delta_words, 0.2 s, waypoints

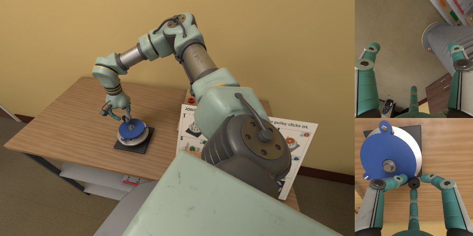R -241 514 467, 0 100 0, -69 0 73, 33, tips 0 -25 146, 21 13 147, -21 12 147. L -426 232 -158, 0 100 0, 53 0 85, 142, tips 0 82 147, 71 -41 147, -71 -41 147. Base. Head -58 48. Camera 616, 0 74 67, 100 0 0

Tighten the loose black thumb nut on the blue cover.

R right 0 cw 1 close 9t500504501i496497500m505497500 L right 0 tipaway 0 B500500500 E500500
